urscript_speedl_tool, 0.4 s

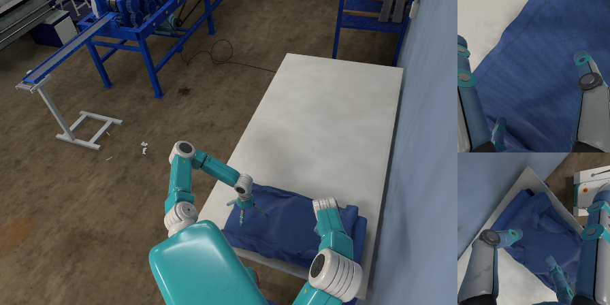R 243 1127 591, 21 98 7, -90 16 41, 45, tips 0 -29 124, 92 0 112, 0 29 123, -96 0 108. L -64 1393 888, 0 100 -1, 38 1 92, 126, tips 0 73 123, 96 0 108, 0 -73 123, -96 0 108. Base. Camera 1425, -8 74 67, 99 11 0

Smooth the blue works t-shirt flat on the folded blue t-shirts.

speedl(in_tool([0.000, 0.000, 0.000, 0.00, 0.00, 0.00]), a=5) # right
rq_move(164) # right
set_thumb([0.000, 0.000, 0.000]) # right
set_index([0.000, 0.000, 0.000]) # right
set_middle([0.000, 0.000, 0.000]) # right
set_ring([0.000, 0.000, 0.000]) # right
speedl(in_tool([0.000, 0.000, 0.018, 0.00, 0.00, 0.00]), a=5) # left
rq_move(0) # left
set_thumb([0.000, 0.000, 0.000]) # left
set_index([0.000, 0.000, 0.000]) # left
set_middle([0.000, 0.000, 0.000]) # left
set_ring([0.000, 0.000, 0.000]) # left
set_base([0.000, 0.000, 0.000])
